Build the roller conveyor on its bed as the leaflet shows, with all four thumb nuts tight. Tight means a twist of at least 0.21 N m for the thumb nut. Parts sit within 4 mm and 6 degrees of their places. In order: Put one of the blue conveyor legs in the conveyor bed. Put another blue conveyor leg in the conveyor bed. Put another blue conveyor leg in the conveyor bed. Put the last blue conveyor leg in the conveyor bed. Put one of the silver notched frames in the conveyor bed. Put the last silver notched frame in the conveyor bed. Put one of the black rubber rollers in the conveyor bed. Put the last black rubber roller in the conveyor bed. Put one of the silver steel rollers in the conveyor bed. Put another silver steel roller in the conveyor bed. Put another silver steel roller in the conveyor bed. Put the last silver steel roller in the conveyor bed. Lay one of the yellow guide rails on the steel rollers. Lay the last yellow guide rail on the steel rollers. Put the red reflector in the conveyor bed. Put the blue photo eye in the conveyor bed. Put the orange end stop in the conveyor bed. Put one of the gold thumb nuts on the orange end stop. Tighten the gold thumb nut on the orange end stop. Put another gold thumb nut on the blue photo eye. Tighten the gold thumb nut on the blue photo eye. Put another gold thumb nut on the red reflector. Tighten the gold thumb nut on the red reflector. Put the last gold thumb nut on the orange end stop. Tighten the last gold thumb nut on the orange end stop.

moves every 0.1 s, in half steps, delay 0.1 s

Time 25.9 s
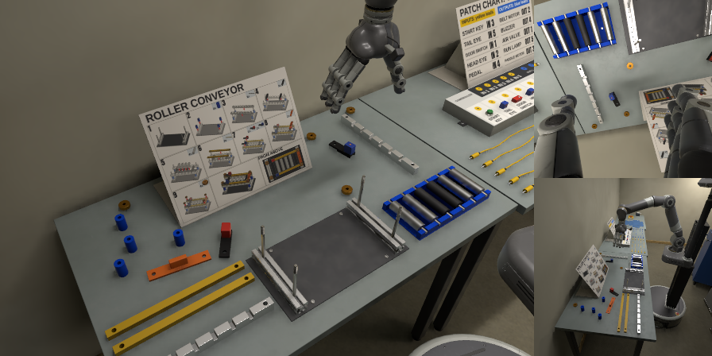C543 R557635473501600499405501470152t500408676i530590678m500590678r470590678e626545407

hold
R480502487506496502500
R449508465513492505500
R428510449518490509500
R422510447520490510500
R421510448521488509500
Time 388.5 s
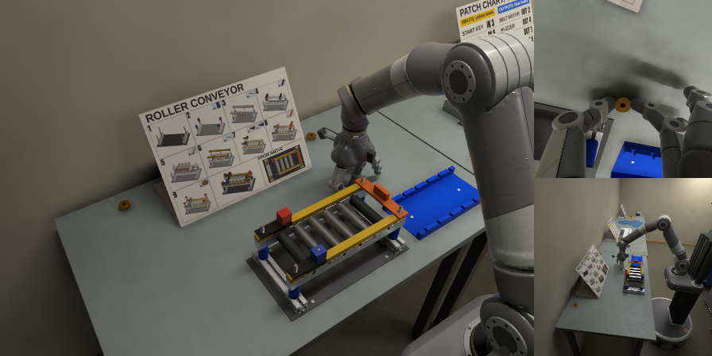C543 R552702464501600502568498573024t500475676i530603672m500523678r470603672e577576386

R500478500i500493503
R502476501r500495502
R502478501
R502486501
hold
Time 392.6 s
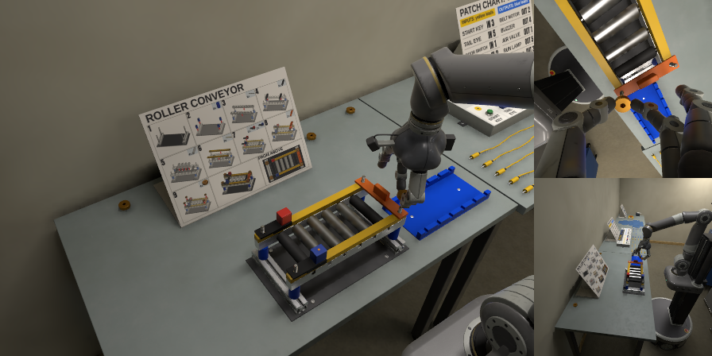C543 R571663417499600503502497600024t500475676i530595676m500523678r470594676e605558328

R498516499
R498510499
R501506498
R500506500
R502508501
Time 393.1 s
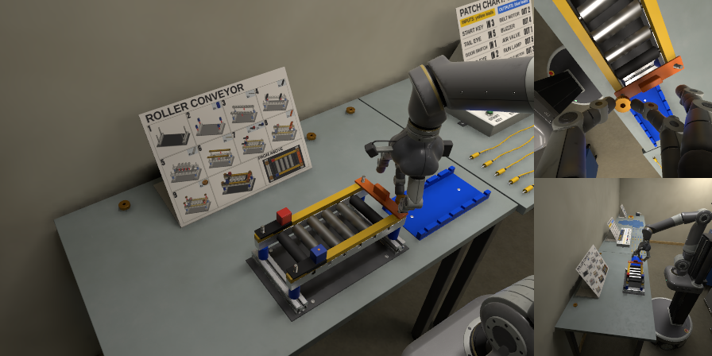C543 R571666416499600503502497600024t500475676i530595676m500523678r470594676e605558329

R502508501
hold
hold
hold
R500502500
hold
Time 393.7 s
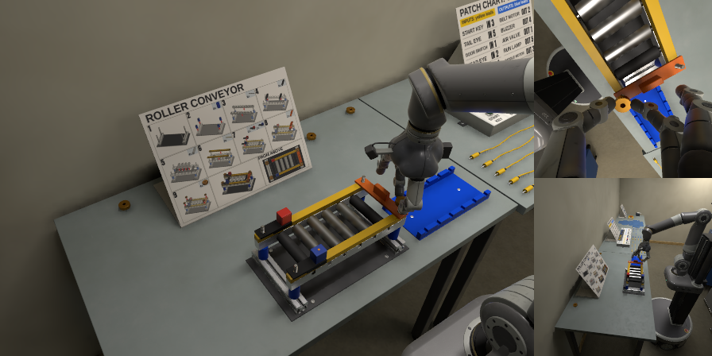C543 R571667417499600503502497600024t500475676i530595676m500523678r470594676e605558330

R500504500
R500506500
R500506500
R500504500
hold
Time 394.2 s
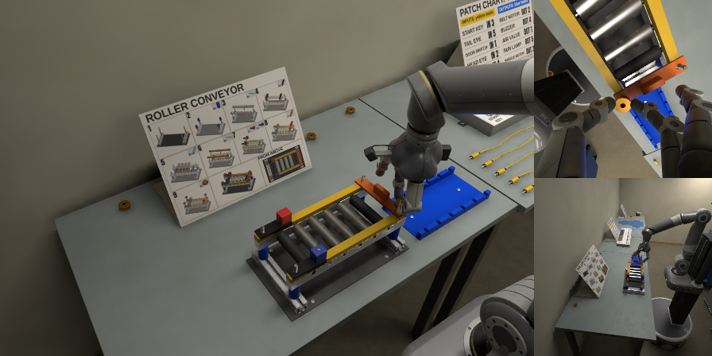C543 R571669417499600503502497600024t500475676i530595676m500523678r470594676e604558331

hold
hold
R500502500
hold
R500502500
R500502497
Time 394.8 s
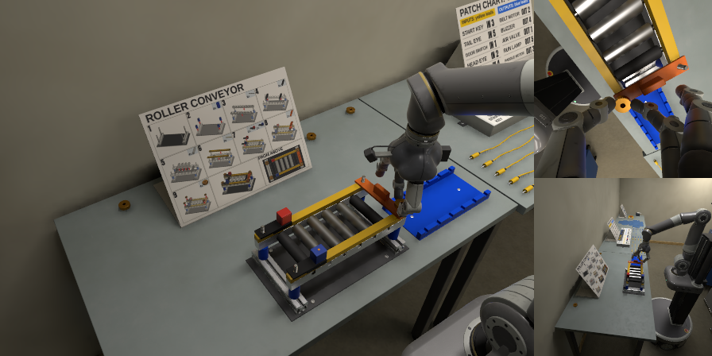C543 R571669417499600503502497600024t500475676i530595676m500523678r470594676e604558331

R498504499
hold
R500502500
hold
hold
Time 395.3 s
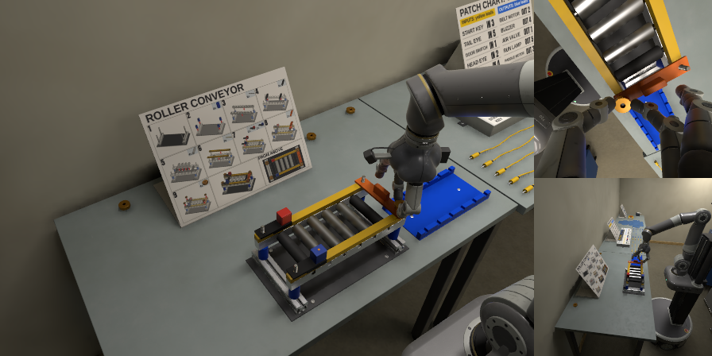C543 R571670416499600503502497600024t500475676i530595676m500523678r470594676e604558331

hold
R500502500
hold
R500502500
R500502500
R500504500
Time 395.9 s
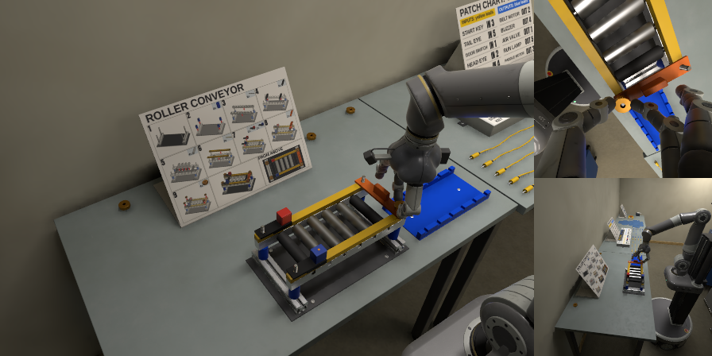C543 R571671416499600503502497600024t500475676i530595676m500523678r470594676e604558331

hold
hold
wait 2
R500502500
R500504500
R500504500
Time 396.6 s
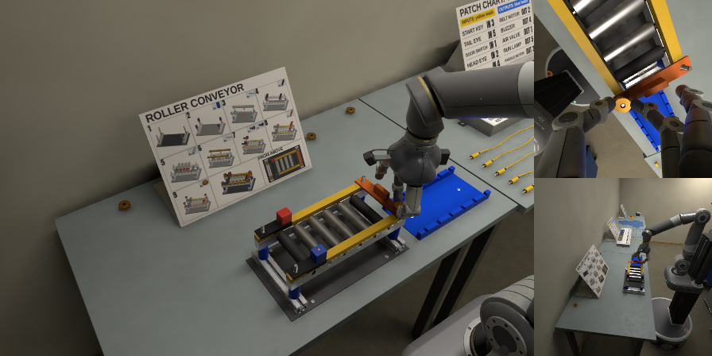C543 R571671417499600503502497600024t500475676i530595676m500523678r470594676e604558332

R498504499
hold
R500504500
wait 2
R500504500500516500500
R500504500500532500500
R500504500500536500500
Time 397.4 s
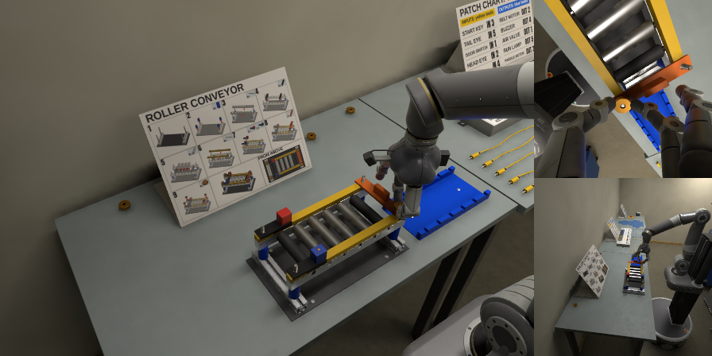C543 R571672417499600503510497599024t500476676i530595676m500523677r470594676e604558332

R500504500500536500500
R500504500500536500500
R500504500500538500500
R500504500497538500500
R500504500497536500500
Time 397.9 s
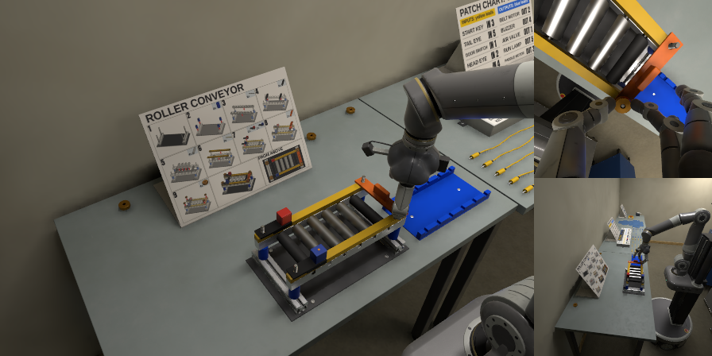C543 R571672417500600504543497590024t500476676i530595676m500523677r470594676e603558333

R500504500500536500500
R501504498500538500500
R501504498500538500500
R500504500500536500500
R500504497500536500500
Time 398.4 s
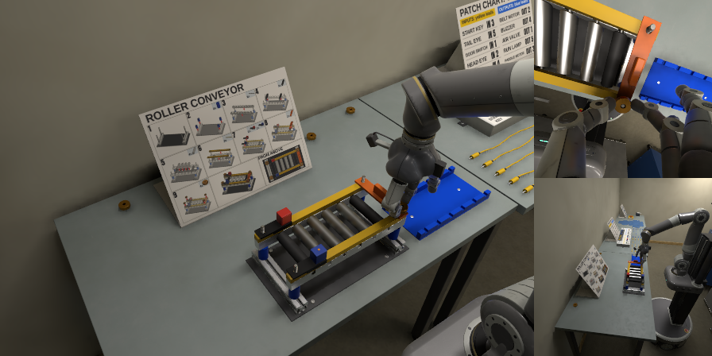C543 R572672417501600503572497570024t500476676i530595676m500523677r470594676e602558333

R500504497500536500500
R500504497498536499500
R500504497498538499500
R501504498500538500500
R500502497500536500500
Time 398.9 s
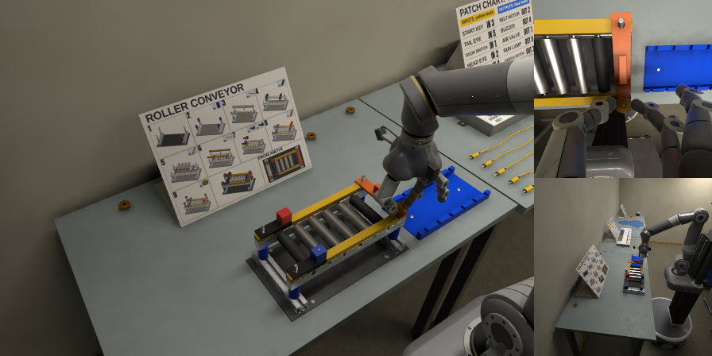C543 R572672418502600502591497541024t500476676i530595676m500524677r470594676e602558334

R500504497500536500500
R500504497500536500500
R500502497500536500500
R500504497497538500500
R500504497497538500500
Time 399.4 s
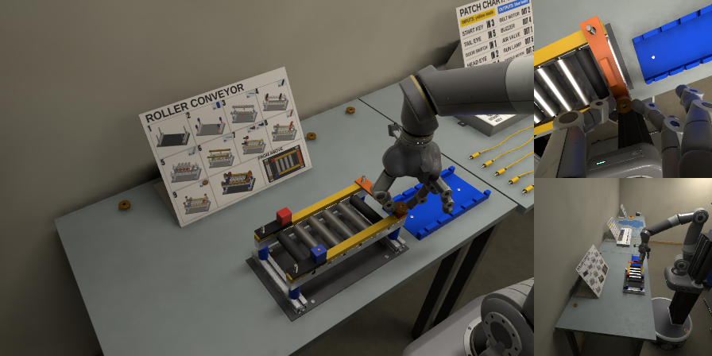C543 R572672418503600502600497508024t500476676i530595676m500524677r470594676e601558335

R500504497500536500500
R500502497500536500500
R498502496500538500500
R498504496500538500500
R498502496500534500500
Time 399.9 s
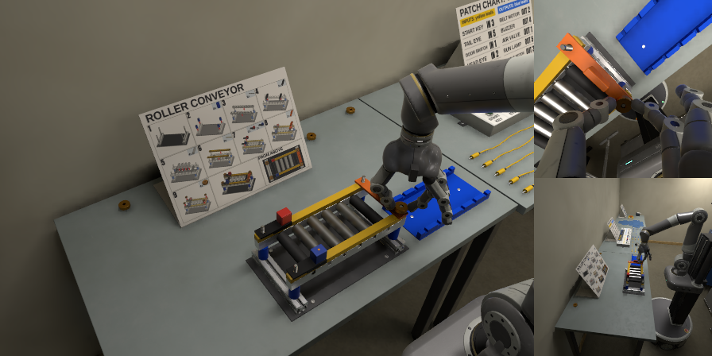C543 R573672418503600501596497473024t500476676i530595676m500524677r470594676e601558335

R500502497500520500500
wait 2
R498504499t500506498m500489497
Rt500502499m500496499
Rt500499500m500501500
R500502497t500497500m500502500
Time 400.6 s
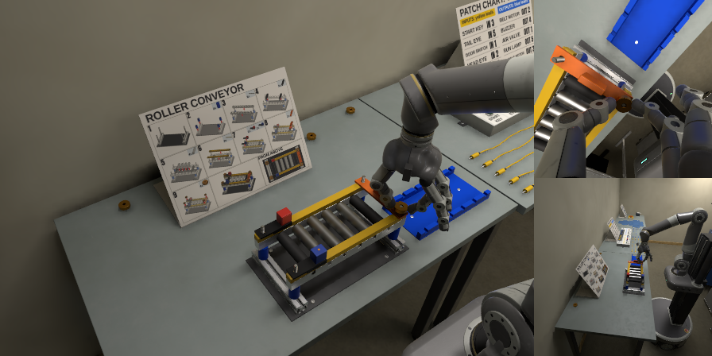C543 R573672417503600500592497462026t500476675i530595676m500525678r470594676e601558336

Rt500496500m500503500
Rt500496500m500503500
Rt500496500i500505498m500502500r500506497
Rt500497500i500517491r500518491
Ri500520489r500520489
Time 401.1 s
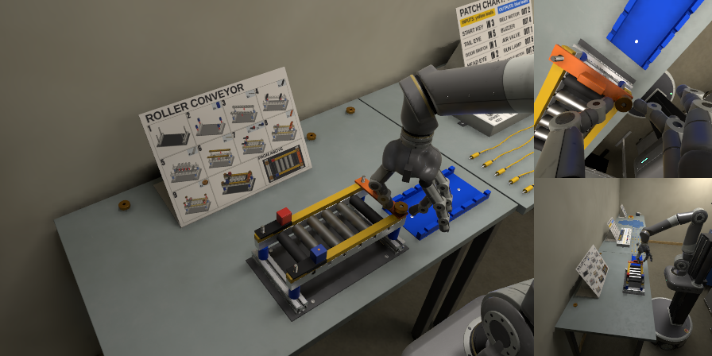C543 R573672417503600500592497461034t500471676i530601673m500528678r470602673e601558335

Ri500516490r500518488
Rt500499500i500513491r500511491
Ri500510492r500509492
Ri500507494r500506495
Rr500504497
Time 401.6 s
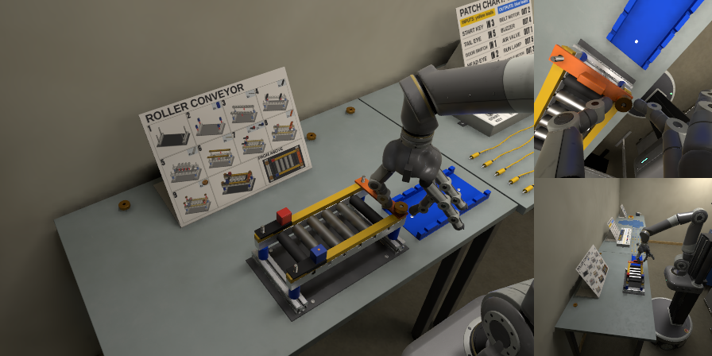C543 R573672417503600500592497461036t500470676i530621660m500528678r470622659e601558335

Ri500505496r500502498
Rt500498500m500502500
R502500501i500504497
R503500502500496500500
R502500501500466500500r500501500
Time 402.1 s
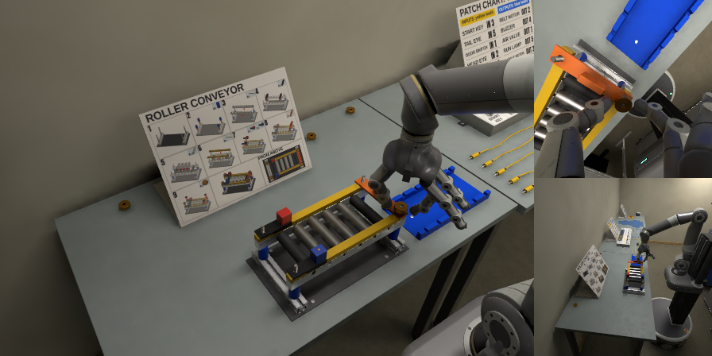C543 R573672417503600500593497463039t500468676i530625656m500530678r470624657e601558336

R500500500500432500500
R500500497500418500500
R498500499500416500500
R498500499500416500500
R501500498498416499500
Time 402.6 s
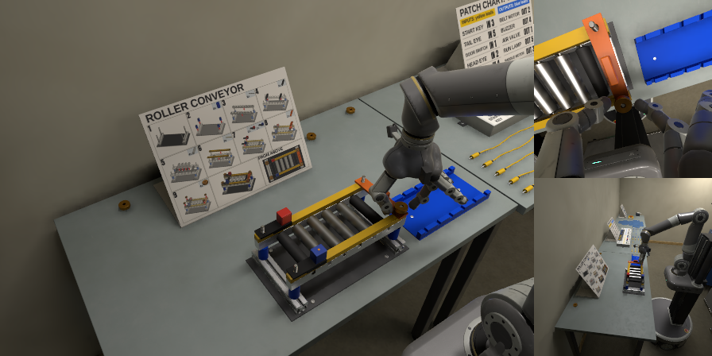C543 R572672417502600503593497535039t500468676i530624658m500530678r470625657e602558334

R501500498498416499500
R498500499500416500500
R498500499500418500500
R498500499500418500500
R500500500499416502500
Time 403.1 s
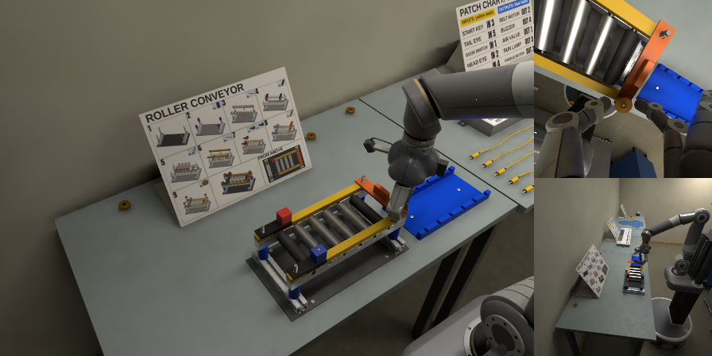C543 R572672417500600503538497592039t500468676i530624658m500530678r470625657e603558332

R501500498499422502500
R501500498500454500500
R501500498500486500500
R500500500500498500500
hold
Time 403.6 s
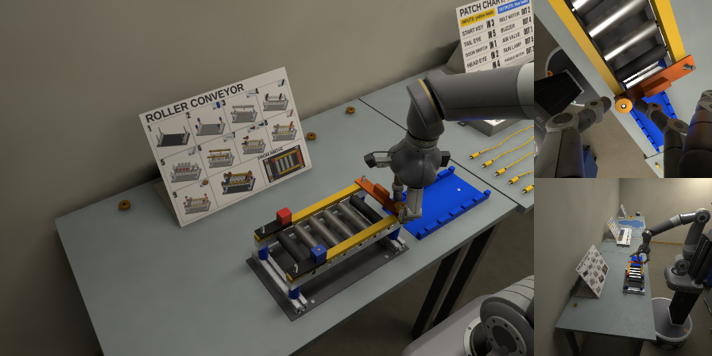C543 R572672416499600503501497600039t500468676i530624658m500530678r470625657e604558332

hold
R502500501
R503500502t500504500m500496500
Rt500507500m500494500
Rt500503499i500499500m500495499r500499501
Rt500502500i500501499m500498500r500499500
Rt500504500m500496500
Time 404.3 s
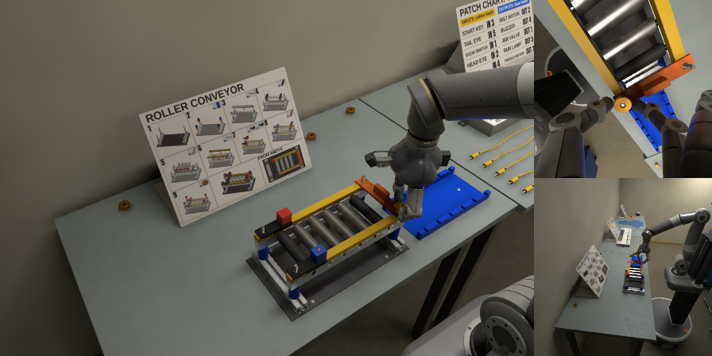C543 R572672417499600503502497600030t500472675i530622660m500525677r470624657e604558332

Rr500501499
Rm500496500
Rt500503499i500501499m500494498r500504497
Rt500508497i500497502m500487495r500499501
Rt500512495i500493506m500480492r500494505
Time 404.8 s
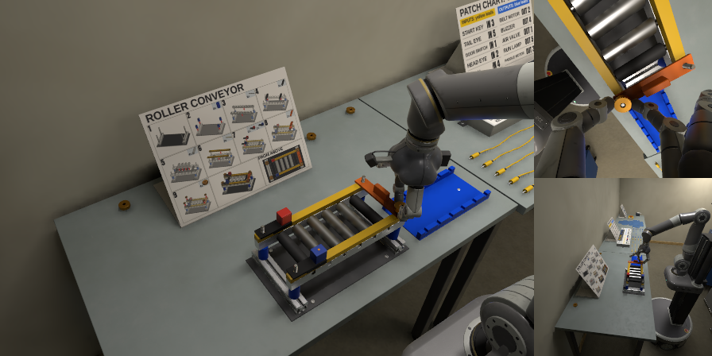C543 R572672417499600503502497600026t500474676i530622659m500523678r470623659e604558332

R500500500500506500500i500492507m500481493r500491507
R500500500500536500500t500512496i500494505m500481493r500491507
R499498502500568500500i500494504r500492506
R499498502500582500500r500492505
R500500500500584500500i500497502
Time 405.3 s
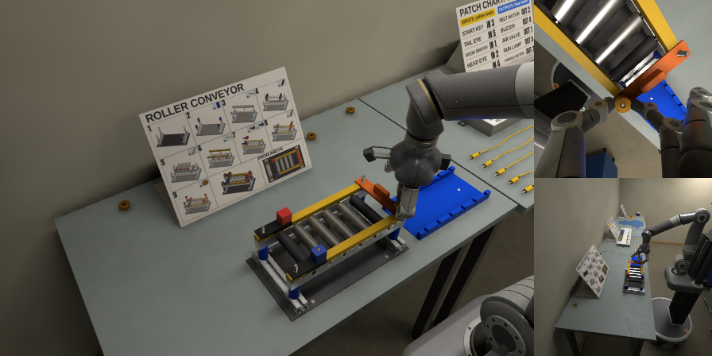C543 R572672417500600503536497593024t500475675i530609670m500522677r470611668e603558333

R502500501500584500500r500496503
R500498503500584500500r500494503
R500498503500584500500r500495503
R502500501500584500500r500501499
R500500500501584498500
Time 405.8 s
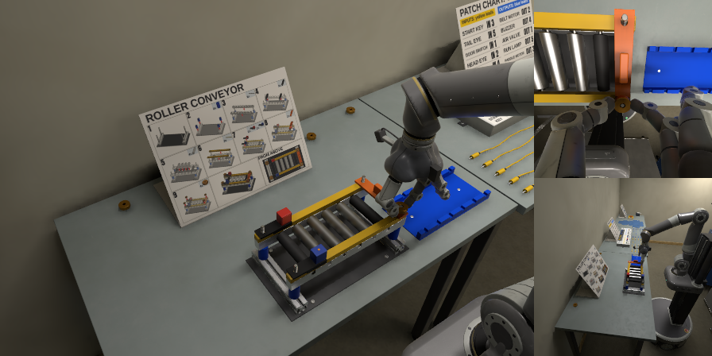C543 R573672417502600502593498537024t500475675i530605672m500521677r470599676e601558335

R500498503501584498500
R500498503500584500500
R500500503500578500500
R500500503500548500500
hold
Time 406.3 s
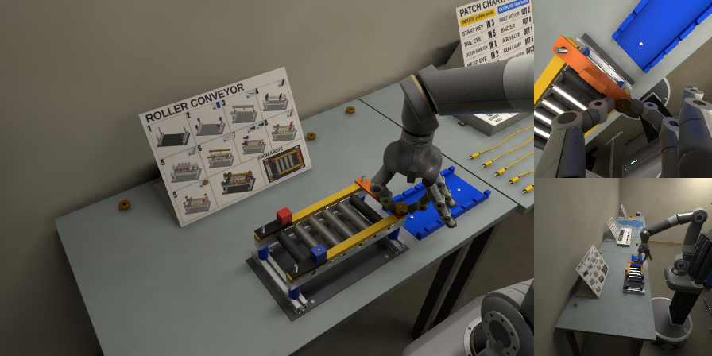C543 R573673417503600500593497463024t500475675i530605672m500522677r470603674e600558336

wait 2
Rt500506498i500501499m500490497r500503498
Rt500499500i500501500m500499500r500501500
Rt500498500i500501500m500501500
Rt500497500m500502500
Rt500496500m500503500r500501500
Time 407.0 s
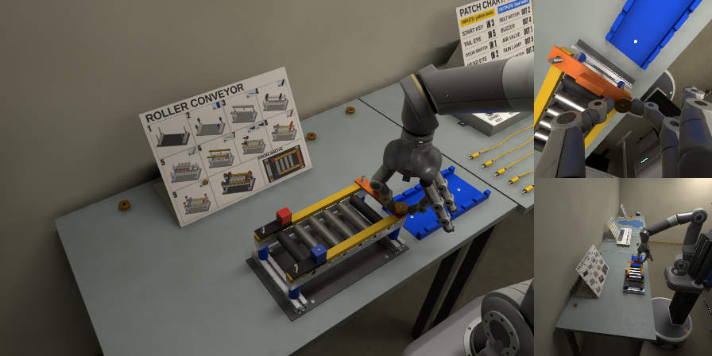C543 R573672417503600500592497461027t500473675i530606672m500524678r470603674e600558336

Ri500501499m500504500
Ri500504497r500503498
Rt500498500i500507495m500503500r500509494
Ri500516489r500516489
Ri500514490r500512491
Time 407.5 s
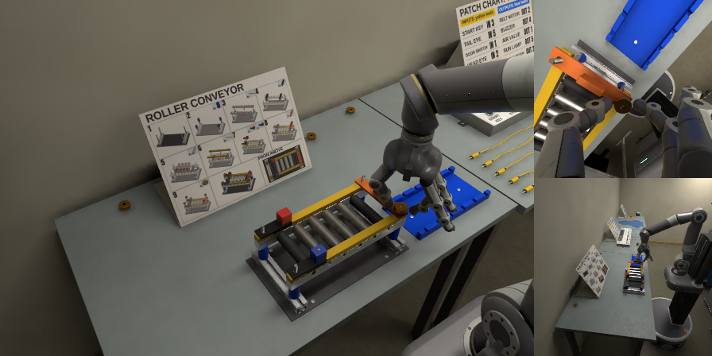C543 R573672418503600500592497461036t500469675i530605672m500528678r470608671e600558336

R500498500500480500500m500501500
R500498500500446500500i500511490r500505496
R500500500500424500500
R501500498500418500500i500509492
R500500497500416500500r500505496
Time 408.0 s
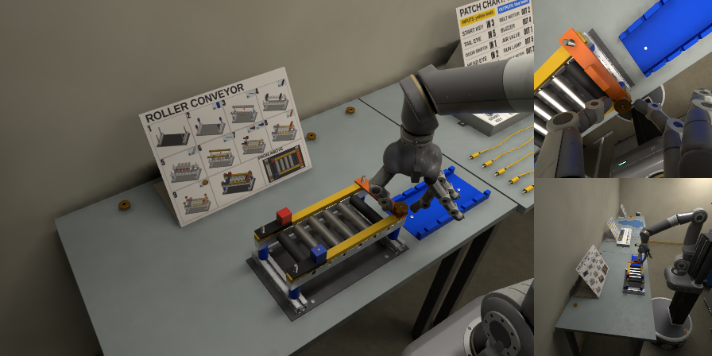C543 R573672418503600501600497503037t500469675i530618663m500529678r470616665e601558335

R498500499500416500500r500505496
R500500500500416500500i500503497r500505496
R500500500500416500500i500503497r500505495
R500500497499416502500i500503497r500505496
R500500500499416502500i500503497
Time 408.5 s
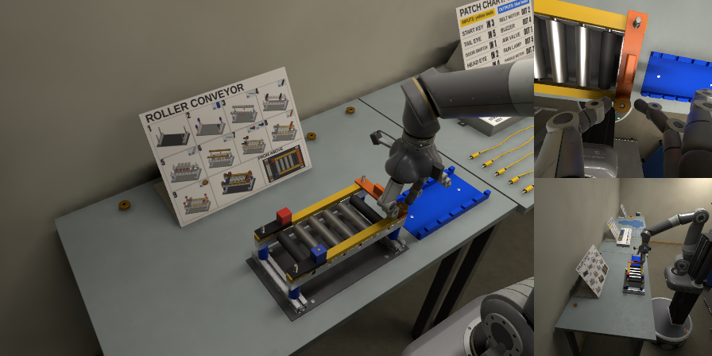C543 R572672417501600503566497575037t500469675i530618663m500529678r470621661e602558333

R500500500500416500500i500503497
R500500500500418500500i500503497r500504496
R500498500500436500500
R500500500500470500500i500505496
Ri500506495r500504496
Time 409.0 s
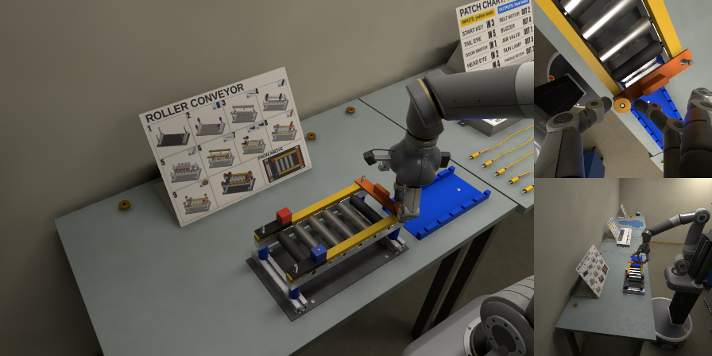C543 R572672417499600503502497600037t500469675i530616665m500529678r470622660e603558332

Ri500505496
Ri500505496
Ri500505496
Ri500505496
Rt500504500m500495500r500503497
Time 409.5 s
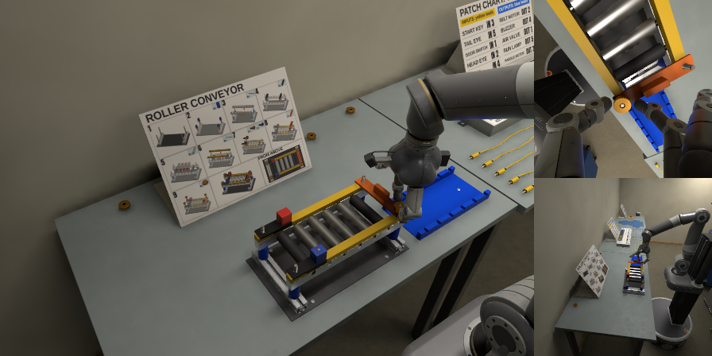C543 R572672417499600503502497600037t500469675i530622659m500529678r470622660e603558332

hold
Rm500495500
Rt500504500m500495500
Rt500504500m500495500
Rt500502500m500496499r500503497
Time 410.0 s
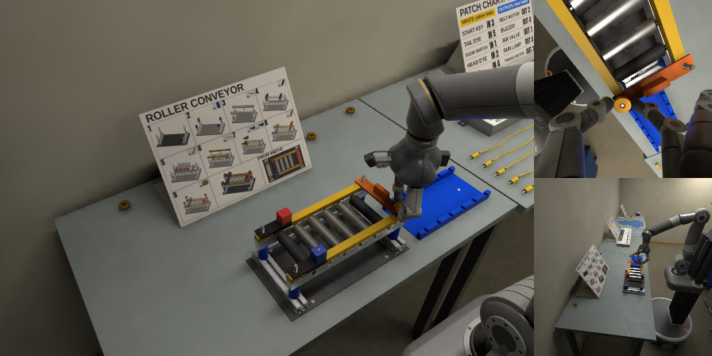C543 R572672417499600503502497600027t500473676i530623659m500523678r470621660e603558332

Rt500506498i500498501m500489496r500500499
Rt500511496i500494505m500482493r500496503
R500500500500520500500t500512496i500492507m500481493r500494505
R500500500500554500500t500514496i500493505m500480493r500495504
R500500500500576500500t500513496i500495504r500496503
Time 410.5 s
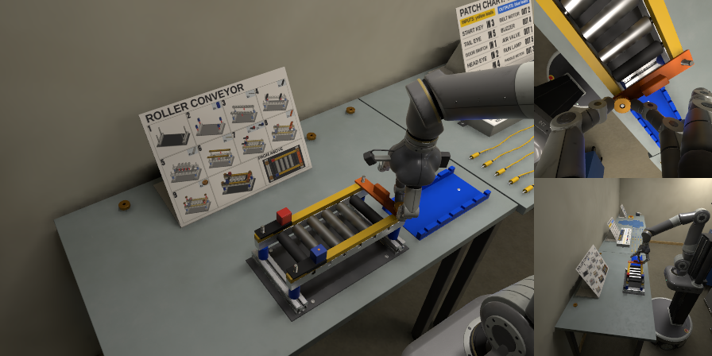C543 R572673417499600503521497598024t500474675i530613667m500521678r470612667e603558333

R500498500500584500500i500495503m500481493
R500498500500584500500i500494504r500497502
R500500500500584500500
R500500500500584500500i500495503
R500500500500584500500
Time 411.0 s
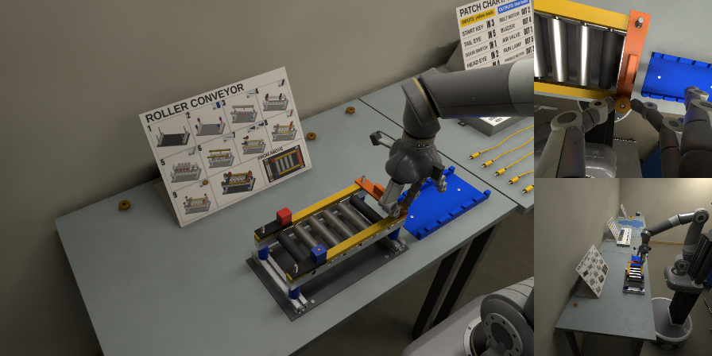C543 R572673417502600502586497552024t500474675i530605672m500522678r470608670e602558334

R500500500500584500500r500498501
R500500500500584500500i500498501
R500500500500584500500
R500500500500584500500i500498501r500497502
R500500500500564500500
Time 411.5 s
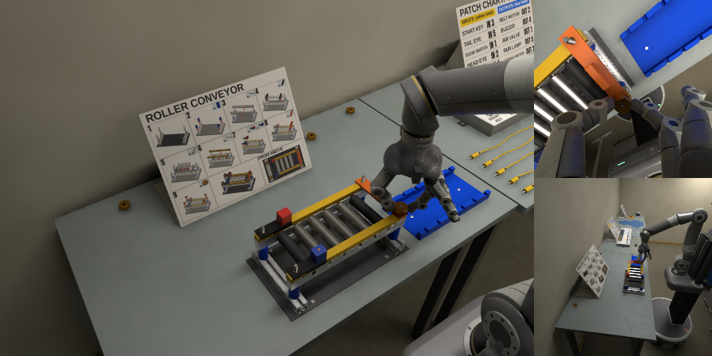C543 R573673417503600500596497473024t500475675i530602673m500522678r470606671e601558336

R500500500500528500500
R499500502500506500500i500498501r500499500
hold
Rt500510497i500498501m500483494
Rt500511496m500481493r500497502
Rt500512496m500480492r500495502
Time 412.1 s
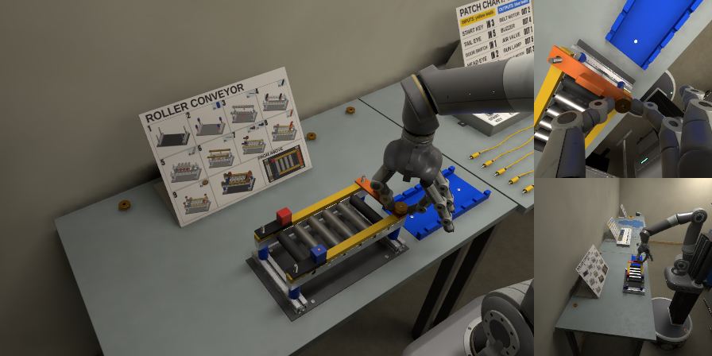C543 R573673417503600500592497461024t500475675i530600675m500522678r470603673e600558336

R500500500t500506498m500490497r500498501
Rt500499500i500501500m500499500r500502498
Rt500498500m500501500r500504498
Rt500497500m500502500
Rt500497500i500499500m500503500
Rt500495500i500506496m500506500r500506496
